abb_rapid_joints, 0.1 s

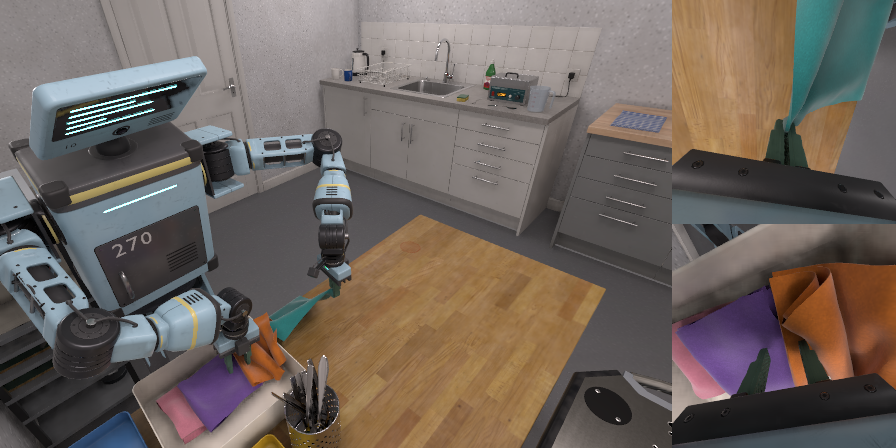R joints 86 1 -112 90 73 -76 -77, 333 30 800, -2 -13 -99, 13 98 -13, 40. L joints 106 65 -123 111 79 -61 -51, 384 361 864, 0 0 -100, -98 18 0, 3. Torso joints 494. Base. Camera 993 -214 1651, -60 59 -54, 72 70 -4
T_ROB_R: MoveAbsJ [85.7,0.7,-111.9,89.7,73.3,-76.0,-77.4], vmax, fine, tool0;
T_ROB_R: g_MoveTo 40.5;
T_ROB_L: MoveAbsJ [105.8,64.7,-123.5,111.3,78.9,-61.0,-51.0], vmax, fine, tool0;
T_ROB_L: g_MoveTo 2.7;
Set_torso [494.5];
Set_base [0.0,0.0,0.0];

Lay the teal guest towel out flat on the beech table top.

T_ROB_R: MoveAbsJ [85.0,-0.3,-112.2,87.9,73.3,-76.0,-78.3], vmax, fine, tool0;
T_ROB_L: MoveAbsJ [105.8,64.7,-123.5,111.3,78.9,-61.0,-51.1], vmax, fine, tool0;
Set_base [0.0,0.2,0.0];
